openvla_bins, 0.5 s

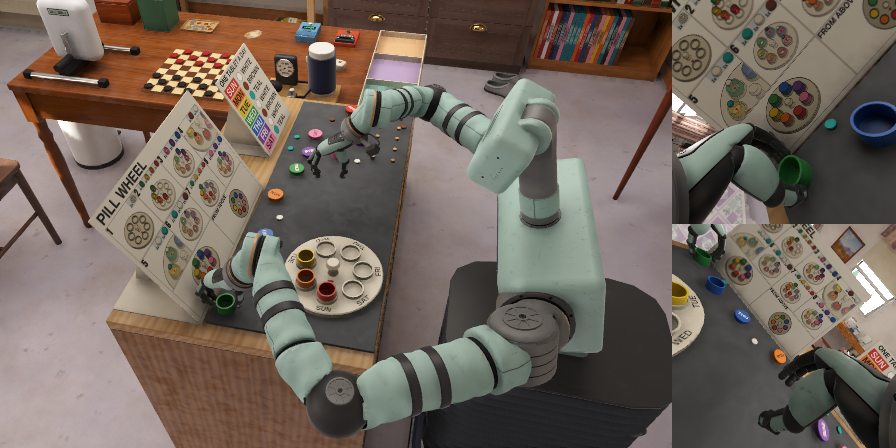R -14 -119 1214, -1 70 71, -100 -7 5, 45, tips 13 11 105, 17 68 105, 3 68 105. L -223 154 1034, -1 70 72, 97 17 -15, 39, tips 12 -13 105, 18 -65 105, 4 -65 105. Camera 881, 1 -70 -72

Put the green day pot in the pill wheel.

128 128 128 128 128 128 143 128 128 128 128 128 128 128 128 128 128 129 129 128 128 128 53 130 110 123 128 140 125 128 134 127
